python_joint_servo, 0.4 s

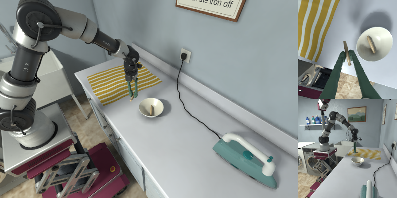R joints 15 31 5 100 -3 49 -41, 550 -96 121, 0 1 -100, 53 -85 -1, 10. Torso joints 250. Camera 237 -630 707, 44 54 -71, 78 -63 0
arm.servo_j([0.255, 0.537, 0.089, 1.749, -0.047, 0.847, -0.711])
arm.gripper.move(0.010)
torso.move(0.250)

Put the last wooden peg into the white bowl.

arm.servo_j([0.348, 0.679, 0.052, 1.495, -0.028, 0.951, -0.732])
arm.gripper.move(0.000)
